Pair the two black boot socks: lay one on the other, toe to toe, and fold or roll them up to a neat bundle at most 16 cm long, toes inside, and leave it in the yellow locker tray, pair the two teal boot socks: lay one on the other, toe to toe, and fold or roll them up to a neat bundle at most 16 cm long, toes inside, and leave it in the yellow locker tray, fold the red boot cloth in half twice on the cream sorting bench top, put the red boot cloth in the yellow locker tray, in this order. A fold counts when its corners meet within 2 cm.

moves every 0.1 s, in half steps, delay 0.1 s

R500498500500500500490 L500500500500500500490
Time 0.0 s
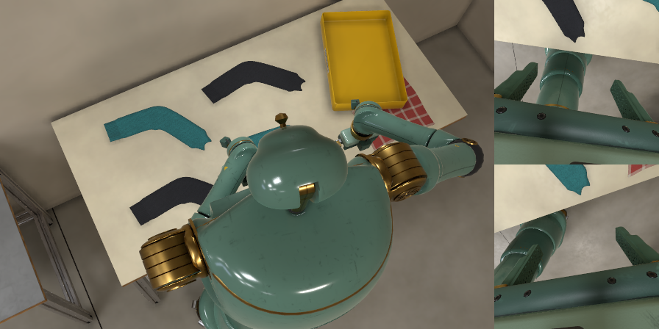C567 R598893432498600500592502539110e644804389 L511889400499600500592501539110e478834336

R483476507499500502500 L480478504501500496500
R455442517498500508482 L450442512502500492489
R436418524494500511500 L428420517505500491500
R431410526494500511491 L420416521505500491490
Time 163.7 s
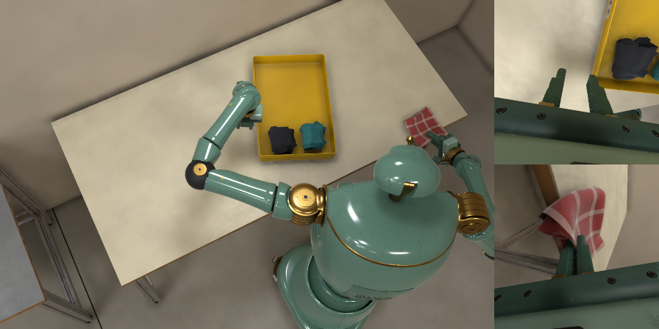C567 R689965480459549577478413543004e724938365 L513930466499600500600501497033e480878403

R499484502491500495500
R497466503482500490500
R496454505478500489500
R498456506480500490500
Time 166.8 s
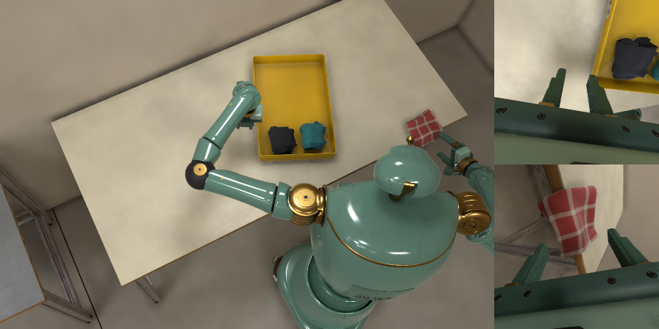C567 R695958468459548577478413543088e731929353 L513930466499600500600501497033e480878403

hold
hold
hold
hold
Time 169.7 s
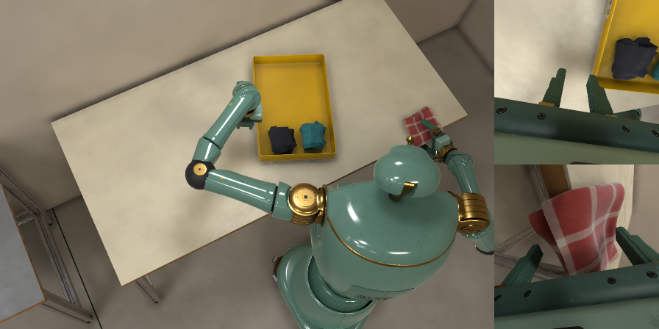C567 R686973485459548577478413543110e719943371 L513930466499600500600501497033e480878403

R504494493
hold
hold
hold
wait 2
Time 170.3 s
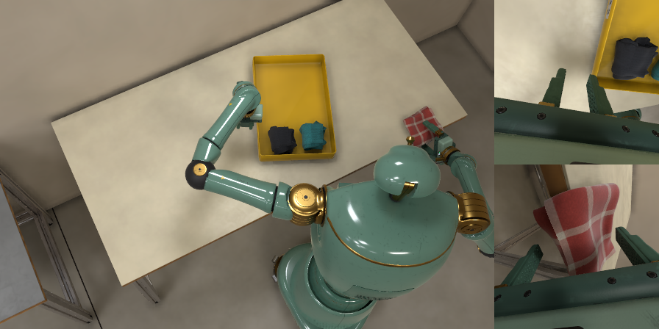C567 R687971484459548577478413543110e721941369 L513930466499600500600501497033e480878403

hold
R506510489
R508520482e499500483
R507524483
R506522489
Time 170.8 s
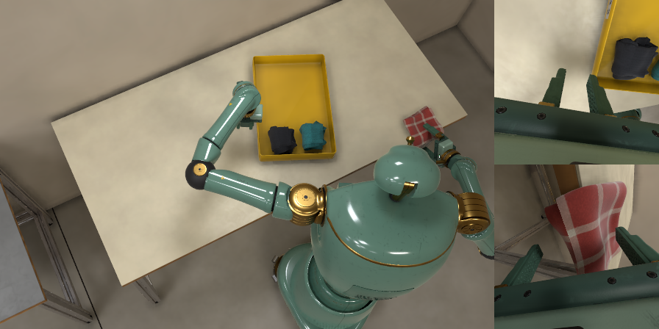C567 R688974481459548577478413543110e722941367 L514930466499600500600501497033e480878403

R504522495
R500520500
R494512511
R490506520
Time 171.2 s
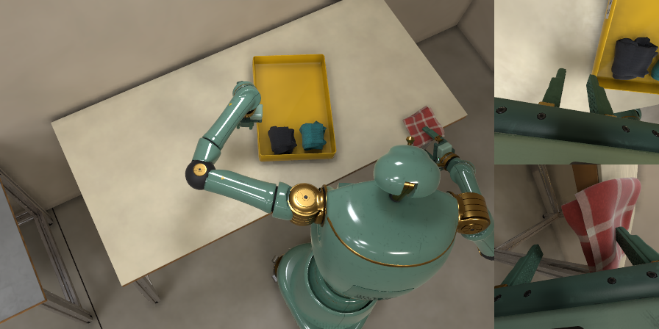C567 R689978481459548578478412542110e721941366 L513930466499600500600501497033e480879403

R485504527
R485504529
R485504527
R488504526
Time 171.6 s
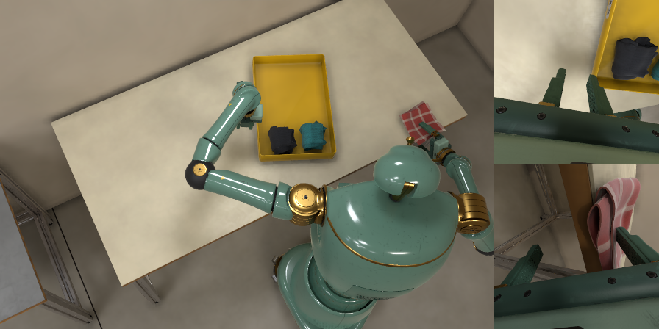C567 R686978486459547578478412542110e719943371 L513930466499600500600501497033e480879403

R491504516
hold
R504504493
R509504484
